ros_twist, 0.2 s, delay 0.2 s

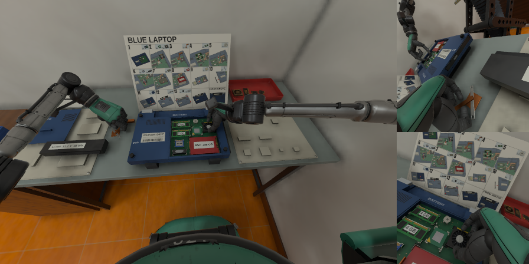R 477 -90 34, 1 34 -94, 100 -1 1, 21, tips 15 21 124, 14 72 125, 7 44 74, -10 40 66, -22 39 59. L 532 281 -23, 4 -7 -100, 46 89 -5, 6, tips 17 -32 106, 18 -62 108, 6 -43 74, -10 -40 66, -21 -39 60. Base. Head -6 46. Camera 137 -8 452, 59 -7 -80, -10 -100 1

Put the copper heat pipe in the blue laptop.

right_twist: {linear: {x: 0.000, y: 0.000, z: 0.000}, angular: {x: 0.00, y: 0.00, z: 0.00}}
right_gripper: {position: 0.019}
right_thumb: {thumb_x: 0.000, thumb_y: 0.000, thumb_z: 0.000}
right_index: {index_x: 0.000, index_y: 0.000, index_z: 0.000}
right_middle: {middle_x: 0.000, middle_y: 0.000, middle_z: 0.000}
right_ring: {ring_x: 0.000, ring_y: 0.000, ring_z: 0.000}
right_little: {little_x: 0.000, little_y: 0.000, little_z: 0.000}
left_twist: {linear: {x: 0.000, y: 0.000, z: 0.000}, angular: {x: 0.00, y: 0.00, z: 0.00}}
left_gripper: {position: 0.000}
left_thumb: {thumb_x: 0.000, thumb_y: 0.000, thumb_z: 0.000}
left_index: {index_x: -0.001, index_y: 0.014, index_z: 0.000}
left_middle: {middle_x: 0.000, middle_y: 0.000, middle_z: 0.000}
left_ring: {ring_x: 0.000, ring_y: 0.000, ring_z: 0.000}
left_little: {little_x: 0.000, little_y: 0.000, little_z: 0.000}
cmd_vel: {linear: {x: 0.000, y: 0.000}, angular: {z: 0.00}}
head: {pan: 0.00, tilt: 0.00}
